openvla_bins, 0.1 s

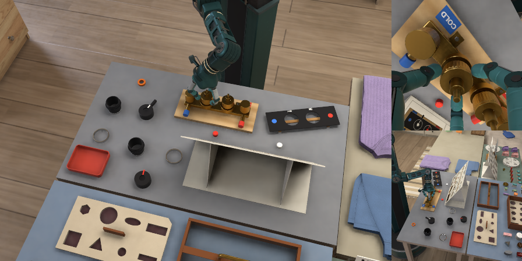R 42 -128 1538, 3 53 85, 100 -8 1, 48, tips 0 -32 152, 28 16 152, -28 16 152. Base. Camera 1321, -3 -52 -85

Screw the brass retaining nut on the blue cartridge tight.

128 128 128 127 109 99 84 128 127 128 128 128 128 128 128 128 128 128 128
